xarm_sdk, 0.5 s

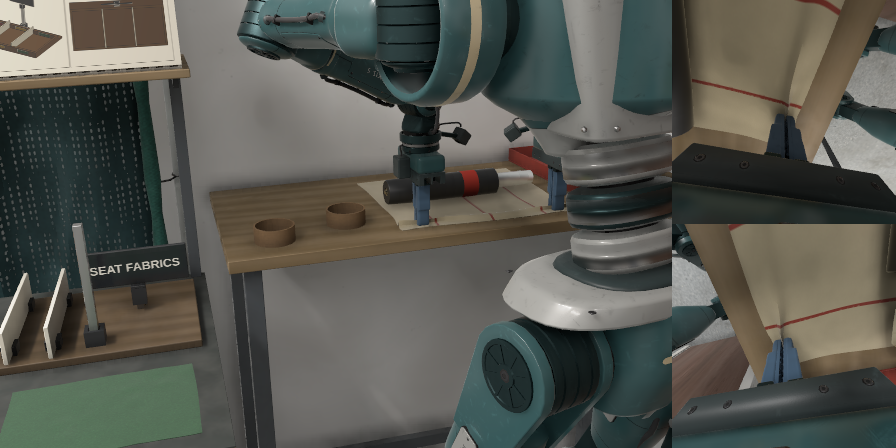R 352 -226 13, 0 0 -100, 98 -19 0, 2. L 403 23 13, -1 -1 -100, -98 17 1, 2. Base. Camera -662 630 427, 87 -36 -33, -40 -92 -4
right.set_servo_cartesian([352.4, -225.8, 13.4, -179.7, 0.0, 79.1])
right.set_gripper_position(16)
left.set_servo_cartesian([402.7, 23.4, 13.4, 179.6, -0.6, -100.1])
left.set_gripper_position(16)
base.move(0.0, 0.0, 0.0)

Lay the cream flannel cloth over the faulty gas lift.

right.set_servo_cartesian([371.3, -230.8, 47.1, -179.5, 0.2, 79.0])
left.set_servo_cartesian([421.0, 21.1, 47.1, 179.3, -0.6, -100.1])
left.set_gripper_position(0)
base.move(-0.2, 0.1, 0.0)
